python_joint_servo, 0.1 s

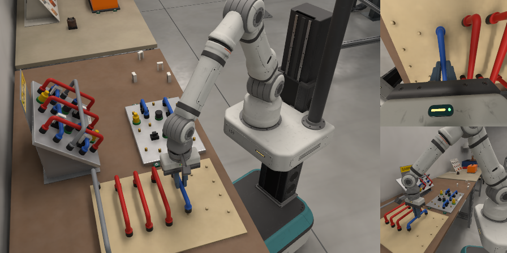R joints -14 25 109 0 46 -56, 543 120 61, 0 0 -100, 94 -35 0, 12. Torso joints 453. Base. Camera 1025 784 978, -47 -60 -64, -79 62 0
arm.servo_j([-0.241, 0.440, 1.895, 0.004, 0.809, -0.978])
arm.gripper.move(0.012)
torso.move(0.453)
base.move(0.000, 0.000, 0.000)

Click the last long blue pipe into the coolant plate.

arm.servo_j([-0.192, 0.389, 1.922, 0.004, 0.835, -1.027])
arm.gripper.move(0.000)
